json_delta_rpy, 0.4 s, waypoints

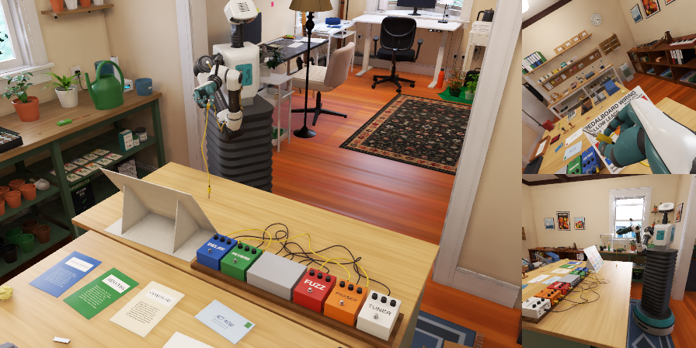R 469 -323 447, 92 -7 -39, -7 -100 0, 2, tips 15 34 124, 16 58 125, 7 44 64, -10 42 57, -21 41 52. Base. Camera 2087 -823 1051, -80 36 -48, 41 91 0

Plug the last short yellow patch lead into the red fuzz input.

{"arm": {"position": {"x": -0.4, "y": 0.4, "z": 13.8}, "grip": 0.00, "thumb": {"thumb_x": 0.6, "thumb_y": 6.3, "thumb_z": -1.6}, "index": {"index_x": 0.9, "index_y": -5.7, "index_z": -1.9}, "middle": {"middle_x": 0.0, "middle_y": 0.0, "middle_z": -0.2}, "ring": {"ring_x": -0.2, "ring_y": -0.5, "ring_z": 0.4}, "little": {"little_x": 0.3, "little_y": 0.0, "little_z": 0.1}}, "base": {"forward": -0.2, "left": -0.2, "turn_left": 0.0}}
